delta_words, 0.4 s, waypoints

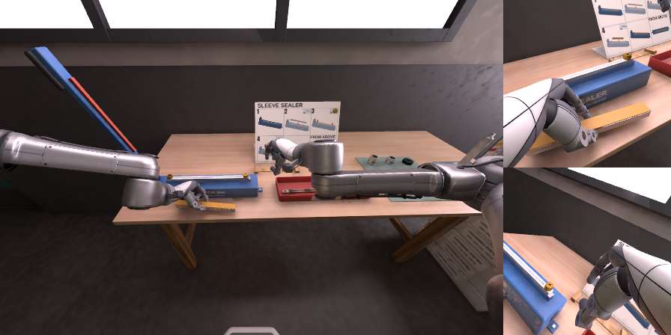R 64 382 472, -31 91 28, -33 -38 86, 17, tips 16 27 122, 17 74 124, 7 47 80, -11 44 71. L -177 513 393, 44 90 -3, -6 0 -100, 7, tips 16 -33 134, 18 -66 135, 7 -48 73, -10 -44 65. Base. Head 0 40. Camera 548, 0 65 76, 100 0 0

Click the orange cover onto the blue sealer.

R right 0 open 1t500499500i500500500m500500500r500500499 L up 56 away 2 tipaway 0 close 7t503469487i505532484m500500496r500498496 B500500500
